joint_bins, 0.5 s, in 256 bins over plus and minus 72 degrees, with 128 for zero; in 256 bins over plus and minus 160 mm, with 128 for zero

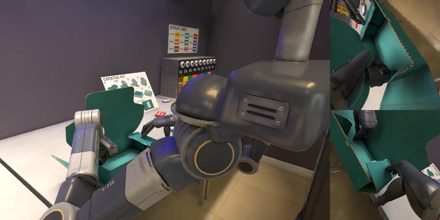R joints 26 26 -45 111 27 -74 -12, 508 -53 957, 30 9 -95, 72 63 28, 96, tips 15 -10 124, 21 104 125, 4 104 125, -13 105 122, -27 100 104. L joints 54 56 -70 96 -118 75 128, 534 205 930, 34 24 -91, -29 95 14, 0, tips 15 -38 124, 21 -51 126, 3 -50 125, -12 -47 120, -28 -49 110. Torso joints 580. Base. Camera -110 499 1368, 68 -66 -31, -69 -72 4

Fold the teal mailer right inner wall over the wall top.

139 131 133 110 175 139 79 213 128 136 129 128 128 128 128 126 128 128 123 128 128 125 130 128 128 128 128 128 128 128 0 128 128 128 128 128 128 128 127 129 128 128 128 128 128 128 128 128 128 128
